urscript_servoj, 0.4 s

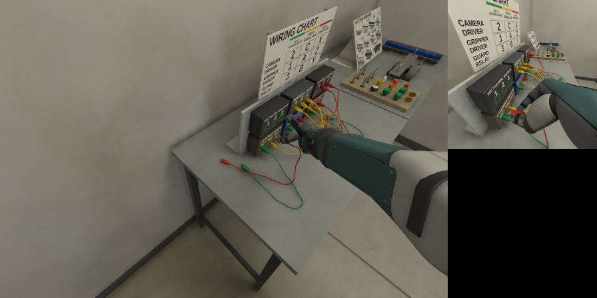R joints -50 18 108 6 60, 435 497 202, -14 64 -76, 99 9 -11, 2, tips 16 35 124, 16 57 125, 7 45 63. Torso joints 598. Base. Head 53 49. Camera -13 235 698, 40 52 -75, 79 -61 0
servoj([-0.8657, 0.3216, 1.8787, 0.1074, 1.0542])
rq_move(250)
set_thumb([0.016, 0.035, 0.124])
set_index([0.016, 0.057, 0.125])
set_middle([0.007, 0.045, 0.063])
set_torso([0.598])
set_base([0.000, 0.000, 0.0000])
set_head([0.9184, 0.8492])

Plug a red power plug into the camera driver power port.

servoj([-0.8236, 0.4779, 1.7772, 0.0575, 1.0905])
rq_move(255)
set_thumb([0.021, 0.070, 0.105])
set_index([0.024, 0.022, 0.105])
set_base([0.000, 0.000, 0.0004])
